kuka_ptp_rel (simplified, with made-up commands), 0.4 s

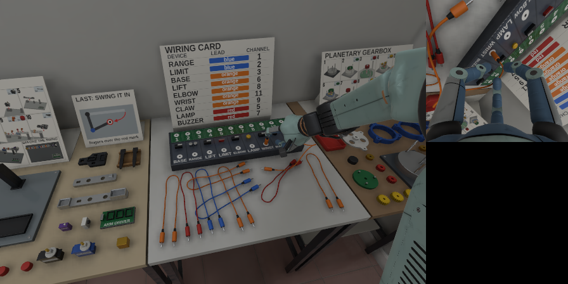R joints 22 10 116 69 26 -96, 519 -115 107, 60 14 -79, 75 23 62, 27, tips 0 -21 147, 19 11 147, -19 11 147. Torso joints 146. Base. Camera 62 195 598, 68 -13 -72, -19 -98 0

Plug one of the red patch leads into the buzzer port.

PTP_REL {A1 2.88, A2 1.35, A3 -3.77, A4 -15.18, A5 6.75, A6 -10.69}
GRIP(26.5)
